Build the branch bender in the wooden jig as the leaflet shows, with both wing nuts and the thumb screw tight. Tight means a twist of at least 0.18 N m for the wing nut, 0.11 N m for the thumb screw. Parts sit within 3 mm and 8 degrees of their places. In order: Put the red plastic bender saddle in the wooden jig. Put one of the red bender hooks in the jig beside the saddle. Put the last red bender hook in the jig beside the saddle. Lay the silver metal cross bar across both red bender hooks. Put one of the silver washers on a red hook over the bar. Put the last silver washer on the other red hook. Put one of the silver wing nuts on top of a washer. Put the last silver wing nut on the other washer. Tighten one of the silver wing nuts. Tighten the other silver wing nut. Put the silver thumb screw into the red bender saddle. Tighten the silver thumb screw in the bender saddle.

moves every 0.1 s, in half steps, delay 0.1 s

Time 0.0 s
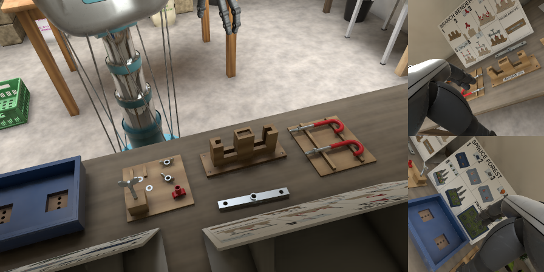C546 R369568349500600500561500420096t515488623i521606624m504606625e325557421 L505577420500600500439500580096t515512623i521394624m504394625e492577493

hold
B502503497
B507510490
B514520480
B521530470
B528538462
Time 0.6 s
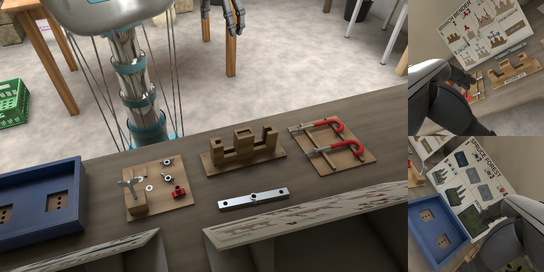C546 R372568353500600500555500416096t515488623i521606624m504606625e332557427 L512577414500600500445500584096t515512623i521394624m504394625e502577490

B533543456
B536547451
B537550448
B538551447
B537550449
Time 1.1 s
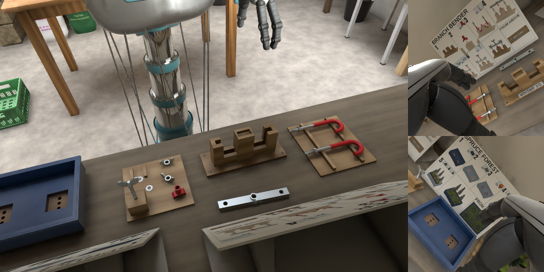C546 R381568363500600500540500408096t515488623i521606624m504606625e356557443 L530577399500600500461500592096t515512623i521394624m504394625e536577473

B535546453
B530541458
B525534465
B519526473
B512516483
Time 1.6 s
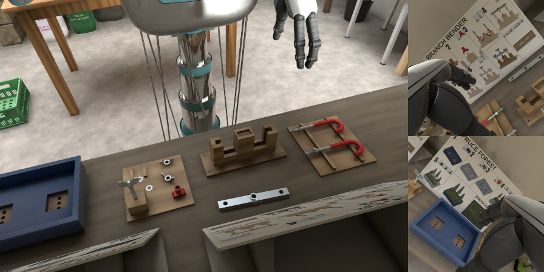C546 R392568369500600500525500403096t515488623i521606624m504606625e378557452 L544577382500600500475500597096t515512623i521394624m504394625e560577455

B505507492
hold
hold
hold
hold
